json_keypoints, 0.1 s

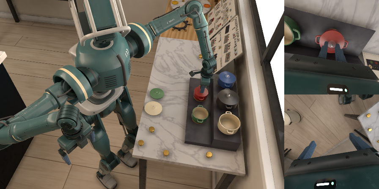R 275 -381 379, 0 0 -100, 0 100 0, 110. L 383 433 104, 0 0 -100, -48 88 0, 24. Base. Camera 737 -598 1216, -41 52 -75, 78 63 1
{"right": {"points": [275.0, -381.3, 499.4, 274.9, -446.2, 379.4, 275.0, -316.2, 379.5]}, "left": {"points": [382.9, 432.5, 224.2, 372.6, 451.9, 104.2, 393.5, 413.3, 104.2]}, "base": [0.0, 0.0, 0.000]}

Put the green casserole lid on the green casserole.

{"right": {"points": [274.9, -381.4, 499.7, 274.8, -446.3, 379.6, 274.9, -316.3, 379.7]}, "left": {"points": [382.9, 432.5, 226.2, 372.6, 451.9, 106.2, 393.5, 413.3, 106.2]}, "base": [-0.1, -0.2, 0.000]}
